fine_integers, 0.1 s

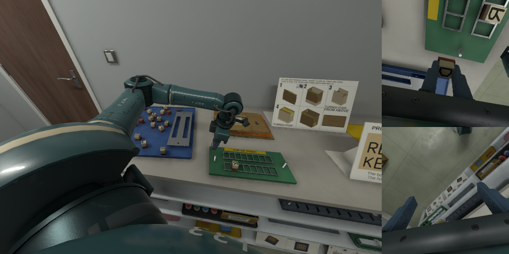R 306 -329 1148, 0 0 -100, 0 100 0, 110. L 453 262 964, 0 18 -98, -82 -57 -10, 24. Base. Head 44 38. Camera 91 60 1367, 57 55 -61, 70 -72 0
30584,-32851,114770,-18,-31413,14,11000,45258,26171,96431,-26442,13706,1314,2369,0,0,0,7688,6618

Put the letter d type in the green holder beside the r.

30602,-32890,114830,-20,-31417,2,11000,46622,20139,96408,-26355,13533,1457,1071,3,-7,-2,7662,6619
